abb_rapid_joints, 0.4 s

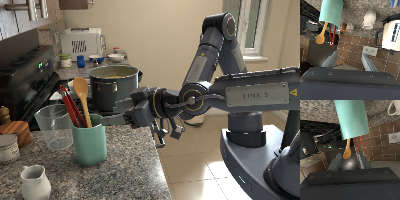R joints -43 43 -9 103 -107 73 141, 582 -78 201, 86 -48 -17, 50 85 16, 50. L joints 40 25 60 102 -54 6 20, 606 121 278, 81 -49 -32, 48 87 -13, 70. Torso joints 530. Camera 597 687 539, -14 -92 -38, -99 15 0
T_ROB_R: MoveAbsJ [-42.8,43.1,-8.8,102.8,-106.7,72.6,141.4], vmax, fine, tool0;
T_ROB_R: g_MoveTo 50.0;
T_ROB_L: MoveAbsJ [40.4,24.8,60.0,102.2,-53.7,5.6,20.1], vmax, fine, tool0;
T_ROB_L: g_MoveTo 70.3;
Set_torso [530.0];

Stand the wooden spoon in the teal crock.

T_ROB_R: MoveAbsJ [-48.2,38.0,-6.4,108.2,-101.6,78.2,139.8], vmax, fine, tool0;
T_ROB_L: MoveAbsJ [40.3,24.9,59.9,102.0,-53.7,5.7,20.1], vmax, fine, tool0;
